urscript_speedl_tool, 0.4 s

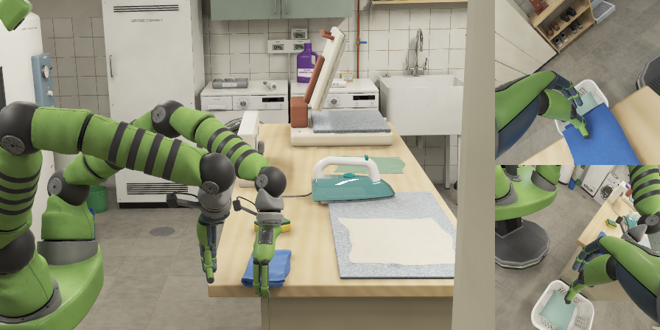R -95 592 1392, 0 100 -9, -8 9 99, 50, tips 15 8 146, 23 73 144, 6 73 144. L 22 729 1626, 4 96 28, 13 -28 95, 47, tips 15 -8 146, 23 -70 144, 6 -70 144. Camera 1621, -1 25 97, 100 3 0

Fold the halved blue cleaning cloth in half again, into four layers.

speedl(in_tool([0.001, -0.002, 0.000, 0.00, 0.00, 0.00]), a=5) # right
rq_move(146) # right
set_thumb([0.000, 0.000, 0.000]) # right
set_index([0.000, 0.000, 0.000]) # right
set_middle([0.000, 0.000, 0.000]) # right
speedl(in_tool([0.000, 0.000, 0.011, -0.44, 0.01, 0.01]), a=5) # left
rq_move(174) # left
set_thumb([0.002, -0.017, 0.003]) # left
set_index([0.000, 0.013, -0.002]) # left
set_middle([0.000, 0.007, -0.001]) # left
